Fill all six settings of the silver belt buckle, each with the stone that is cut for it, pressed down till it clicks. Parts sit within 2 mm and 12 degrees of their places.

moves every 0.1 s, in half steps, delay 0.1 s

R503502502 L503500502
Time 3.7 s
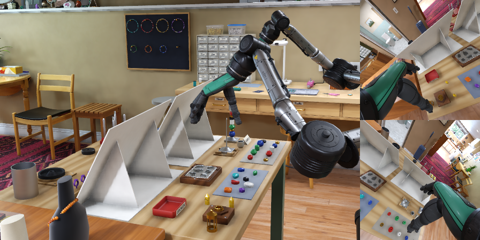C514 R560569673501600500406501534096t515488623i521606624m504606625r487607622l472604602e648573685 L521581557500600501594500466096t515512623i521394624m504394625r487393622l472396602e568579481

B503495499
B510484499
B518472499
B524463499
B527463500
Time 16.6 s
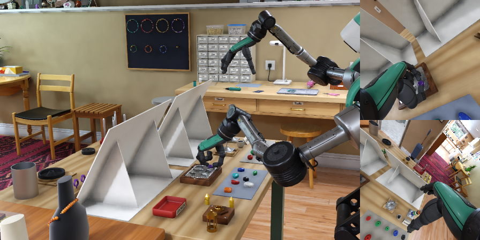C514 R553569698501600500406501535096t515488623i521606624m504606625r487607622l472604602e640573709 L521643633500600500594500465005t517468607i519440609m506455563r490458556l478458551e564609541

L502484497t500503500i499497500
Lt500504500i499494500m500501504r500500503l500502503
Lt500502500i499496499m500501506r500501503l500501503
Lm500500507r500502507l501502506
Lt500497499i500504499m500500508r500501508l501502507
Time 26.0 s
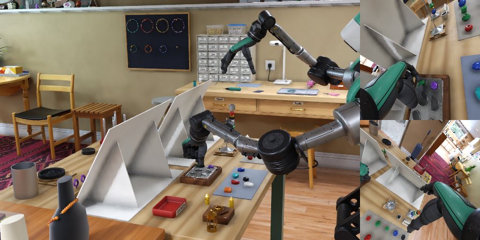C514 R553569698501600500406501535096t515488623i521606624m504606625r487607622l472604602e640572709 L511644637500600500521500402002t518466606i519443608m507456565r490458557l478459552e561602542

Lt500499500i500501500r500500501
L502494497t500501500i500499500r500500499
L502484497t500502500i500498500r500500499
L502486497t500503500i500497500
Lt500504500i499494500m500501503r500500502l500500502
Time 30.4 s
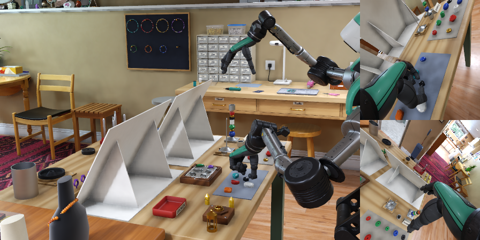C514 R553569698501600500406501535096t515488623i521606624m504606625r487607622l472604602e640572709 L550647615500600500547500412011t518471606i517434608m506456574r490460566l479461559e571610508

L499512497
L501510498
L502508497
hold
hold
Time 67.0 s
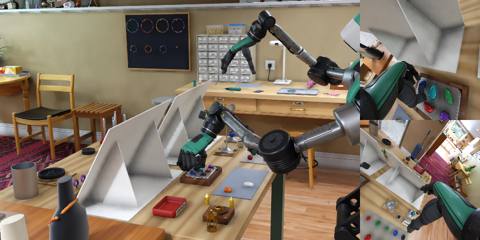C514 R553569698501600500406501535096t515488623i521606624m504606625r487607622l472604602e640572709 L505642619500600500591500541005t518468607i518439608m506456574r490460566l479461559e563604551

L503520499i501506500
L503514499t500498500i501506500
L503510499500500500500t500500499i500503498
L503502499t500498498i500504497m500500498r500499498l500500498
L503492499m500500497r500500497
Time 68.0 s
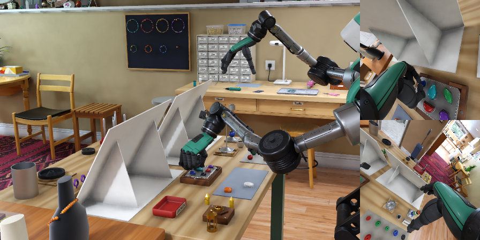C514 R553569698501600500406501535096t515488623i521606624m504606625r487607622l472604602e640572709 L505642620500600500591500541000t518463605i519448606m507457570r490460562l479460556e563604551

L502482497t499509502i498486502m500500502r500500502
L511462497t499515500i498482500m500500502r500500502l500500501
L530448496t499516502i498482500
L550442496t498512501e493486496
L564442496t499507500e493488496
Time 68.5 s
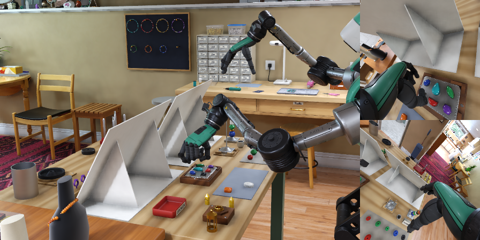C514 R553569698501600500406501535096t515488623i521606624m504606625r487607622l472604602e640572709 L510631619500600500591500541025t516480608i517425608m507457574r490460566l478461559e562602549

L572446499500500500500e479460488
L576450499e462410477
L574452495e462382477
L561462493e476402489
L544474495e488432498
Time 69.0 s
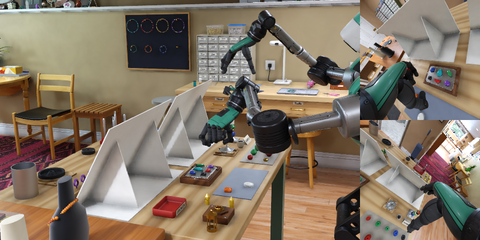C514 R553569698501600500406501535096t515488623i521606624m504606625r487607622l472604602e640572709 L529618619499600500591501541028t516483607i516423608m507457574r490460566l478461559e555583543

L523488496e494460503
L508496498e497476505
Le499482506
L502500497
hold
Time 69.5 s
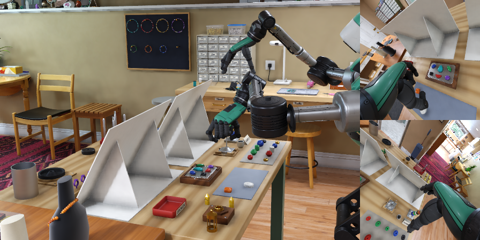C514 R553569698501600500406501535096t515488623i521606624m504606625r487607622l472604602e639573709 L531616619500600500591500541028t516483607i516423608m507457574r490460566l478461559e554577543

hold
hold
hold
hold
hold
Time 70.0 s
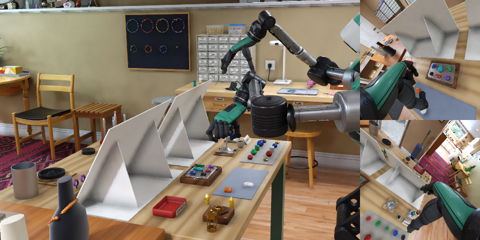C514 R553569698501600500406501535096t515488623i521606624m504606625r487607622l472604602e640573709 L532616619500600500591500541028t516483607i516423608m507457574r490460566l478461559e554577543

hold
hold
hold
hold
hold
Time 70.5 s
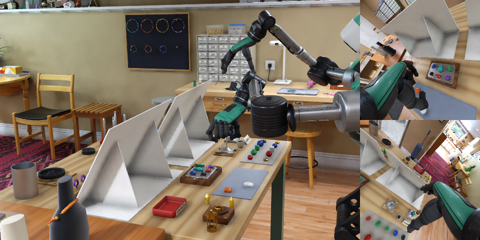C514 R553569698501600500406501535096t515488623i521606624m504606625r487607622l472604602e640573709 L532616619500600500591500541028t516483607i516423608m507457574r490460566l478461559e554577543

done
